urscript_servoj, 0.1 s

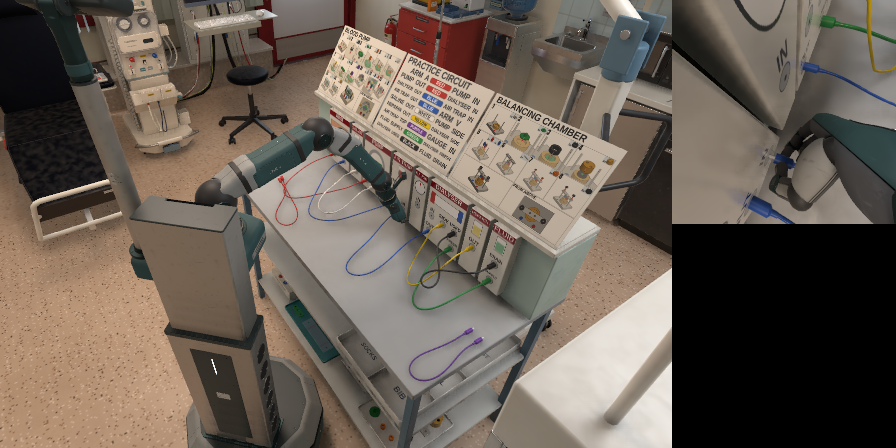R joints 46 65 77 15 109, 556 -479 907, 75 3 -66, -54 -52 -66, 1, tips 17 34 106, 18 56 108, 6 46 62. Torso joints 772. Base. Camera -825 -526 1978, 75 16 -64, 21 -98 0
servoj([0.8069, 1.1302, 1.3370, 0.2661, 1.9018])
rq_move(251)
set_thumb([0.017, 0.034, 0.106])
set_index([0.018, 0.056, 0.108])
set_middle([0.006, 0.046, 0.062])
set_torso([0.772])
set_base([0.000, 0.000, 0.0000])

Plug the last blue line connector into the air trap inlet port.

servoj([0.8072, 1.1309, 1.3284, 0.2732, 1.9016])
rq_move(255)
set_thumb([0.020, 0.052, 0.095])
set_index([0.022, 0.038, 0.096])
set_middle([0.006, 0.046, 0.063])
set_base([0.000, 0.000, -0.0001])
